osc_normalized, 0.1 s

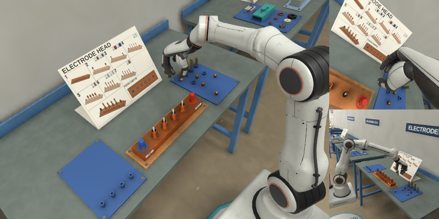R 679 -114 131, 1 0 -100, 99 12 1, 32, tips 21 40 176, 34 93 178, 9 93 178, -14 57 93, -30 55 84. Base. Camera 46 449 826, 54 -41 -73, -66 -75 -7

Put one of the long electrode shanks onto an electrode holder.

[0.070, -0.132, 0.000, -0.003, 0.017, 0.007, 0.53, 0.000, 0.000, 0.000, 0.000, 0.000, 0.000, 0.000, 0.000, 0.000, 0.000, 0.000, 0.000, 0.000, 0.000, 0.000, 0.000, 0.000, 0.000]
